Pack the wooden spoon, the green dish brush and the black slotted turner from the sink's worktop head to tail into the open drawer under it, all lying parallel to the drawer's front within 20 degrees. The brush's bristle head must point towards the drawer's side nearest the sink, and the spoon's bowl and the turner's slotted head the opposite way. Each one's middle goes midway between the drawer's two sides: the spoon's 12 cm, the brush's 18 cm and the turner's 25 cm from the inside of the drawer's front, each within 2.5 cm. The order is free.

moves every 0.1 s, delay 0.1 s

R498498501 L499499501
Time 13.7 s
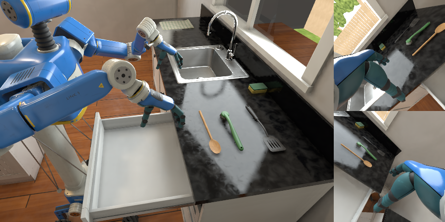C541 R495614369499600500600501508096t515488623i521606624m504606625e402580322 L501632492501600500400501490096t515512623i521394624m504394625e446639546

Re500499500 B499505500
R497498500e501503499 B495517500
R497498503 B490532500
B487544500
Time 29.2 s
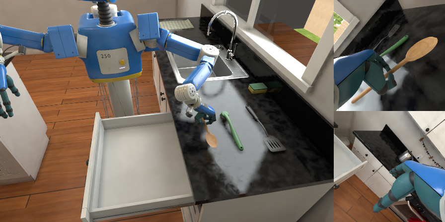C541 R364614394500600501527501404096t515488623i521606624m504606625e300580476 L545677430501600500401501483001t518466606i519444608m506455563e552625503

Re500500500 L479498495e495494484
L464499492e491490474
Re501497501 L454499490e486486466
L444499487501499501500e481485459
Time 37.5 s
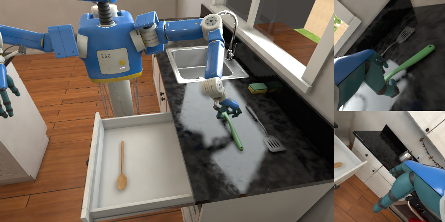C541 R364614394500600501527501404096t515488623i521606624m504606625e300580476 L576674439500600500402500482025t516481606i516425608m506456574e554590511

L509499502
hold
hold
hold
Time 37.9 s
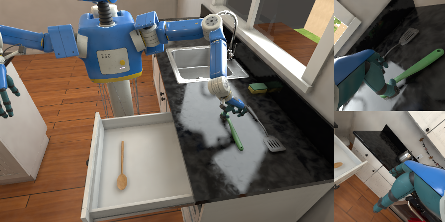C541 R364614394500600501527501404096t515488623i521606624m504606625e300580476 L580674439500600500402501482025t516481606i516425608m506456574e554590511

hold
hold
L498499501
hold
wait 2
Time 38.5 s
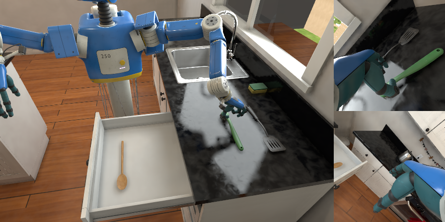C541 R364614394500600501527501404096t515488623i521606624m504606625e300580476 L580674439501600500402501482025t516481606i516425608m506456574e554590511

L499508501t501499500
L499518502t500498500i500502500m500500499
L499525502i500503500m500500501
L499525501m500500499
L499519501500501500500t500499500i500501500m500500501
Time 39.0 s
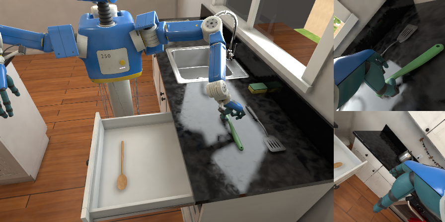C541 R364614394500600501527501404096t515488623i521606624m504606625e300580476 L579681439500600500402501482023t516480606i517427608m506456574e554594508

L499512501i500502500m500500499
Li500500501m500500501
Li500499500
Li500499500
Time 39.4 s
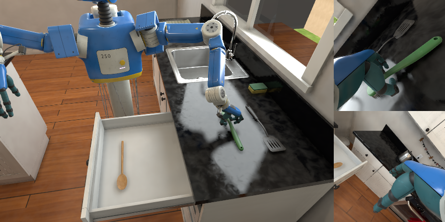C541 R364614394500600501527501404096t515488623i521606624m504606625e300580476 L579686439500600501402500483021t516479606i517428608m506456574e554595507

hold
L500499501
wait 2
L500498501m500500499
L500497501t501495500i501505500
hold
Li501505500
Li500505500m500500501
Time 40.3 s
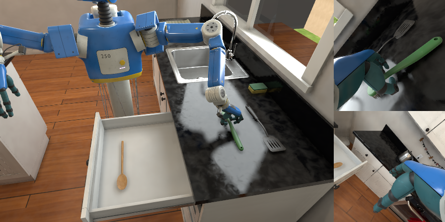C541 R364614394500600501527501404096t515488623i521606624m504606625e300580476 L579685439500600501402501483016t517475606i517431608m506456574e554595508

Lt500499500i500505500
Lt500498500i500505500
Lt501497500i501505500
Lt501496500i501505500
